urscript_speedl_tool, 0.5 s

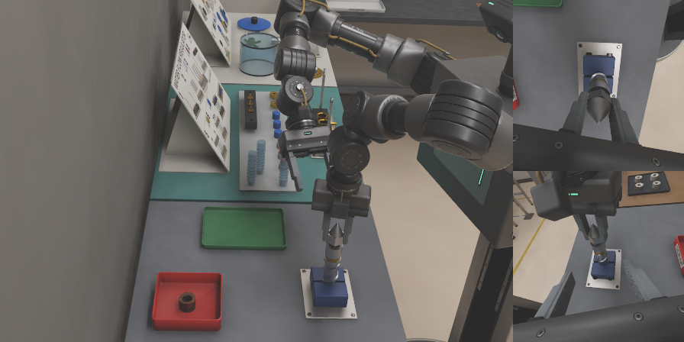R 167 825 1189, 24 58 -77, -95 0 -30, 70. L 203 874 1073, 0 100 0, 99 0 -17, 30. Camera 1900, 3 56 83, 100 -5 0

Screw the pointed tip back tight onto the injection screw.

speedl(in_tool([0.000, 0.000, 0.000, 0.00, 0.00, 0.00]), a=5) # right
rq_move(93) # right
speedl(in_tool([-0.001, 0.000, 0.001, -0.01, 0.01, 2.08]), a=5) # left
rq_move(255) # left
